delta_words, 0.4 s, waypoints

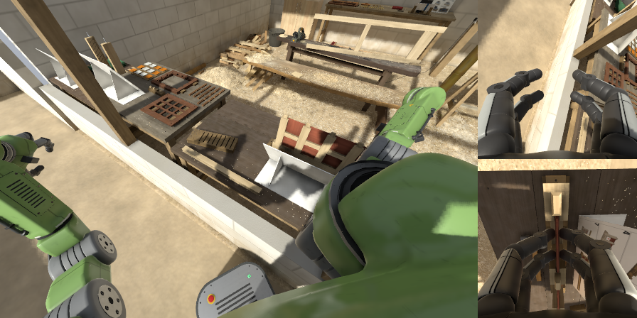R 596 561 485, 0 100 -1, -55 -1 -84, 3, tips 18 -9 147, 18 10 147, -18 9 147, -18 -10 146. L -604 389 317, -48 71 52, 27 -44 86, 42, tips 18 29 146, 18 -30 147, -18 -29 147, -18 29 147. Base. Head -26 52. Camera 1550, 0 78 62, 100 0 0

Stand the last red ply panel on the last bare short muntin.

R down 1 tipaway 0 open 14t500492499i500508499m500508500r500491500 L right 0 open 1t500500500i500500500m500499500r500500500 B500500500
